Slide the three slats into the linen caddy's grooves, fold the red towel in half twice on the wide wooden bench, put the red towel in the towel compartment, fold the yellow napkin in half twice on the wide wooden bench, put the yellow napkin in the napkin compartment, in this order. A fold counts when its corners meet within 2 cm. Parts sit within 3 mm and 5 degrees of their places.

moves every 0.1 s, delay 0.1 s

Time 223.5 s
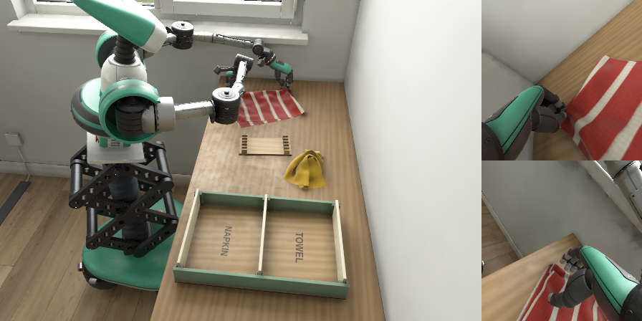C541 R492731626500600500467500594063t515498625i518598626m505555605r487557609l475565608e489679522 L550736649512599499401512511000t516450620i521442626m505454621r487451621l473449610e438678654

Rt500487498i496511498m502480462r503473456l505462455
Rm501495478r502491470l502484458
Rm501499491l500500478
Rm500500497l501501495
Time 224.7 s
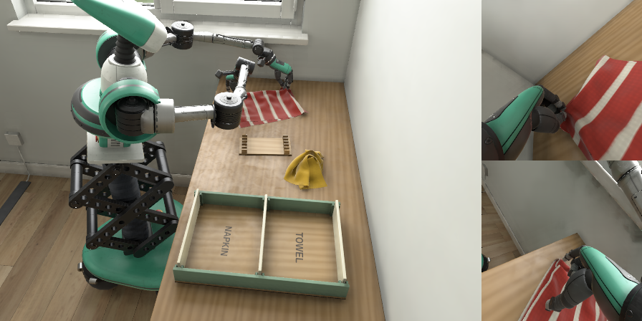C541 R492732618500600501460500592057t515498625i515597626m506543574r490540566l479539559e492681514 L550736649512599499401512511000t516450620i521442626m505454621r487451621l473449610e438678654

R502503480499495500500t500506500i500494500
R501503480499494500500i500496500e503500484
R501504480500495500500t500505500i500495500 Le500496500
R501508486500497500500t500505500i500496500
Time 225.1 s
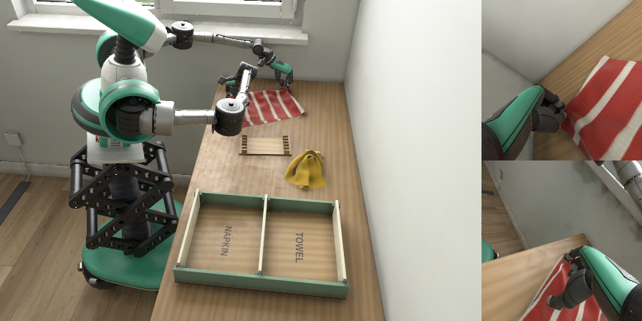C541 R493733610501600501453500589048t515503624i515591626m506543574r490540566l479539559e493682507 L550736649512599499401512511000t516450620i521442626m505454621r487451621l473449610e438678654

R500511493500498501500t500505500i500496500
R500509498t500505500i500496500
R500505500t500504500i500495500
R500502500t500515499i500485499m500500497r500500498l500500498
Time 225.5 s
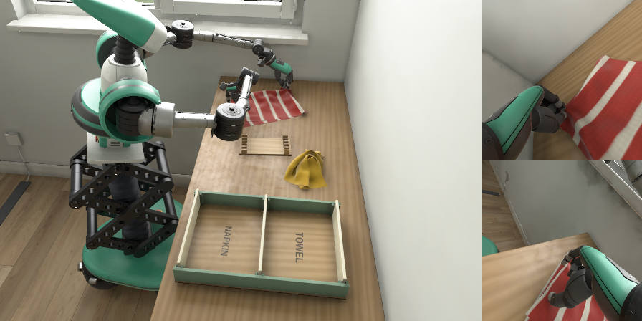C541 R493737608500600501452500588040t515509624i516585626m506543574r490540566l479539559e493684506 L550736649512599499401512511000t516450620i521442626m505454621r487451621l473449610e438677654

Rt500502500i500497500m500500499r500501500l500499500
Rt500497500i500503500m500500501l500500501
Rm500500502r500500501l500500501
hold
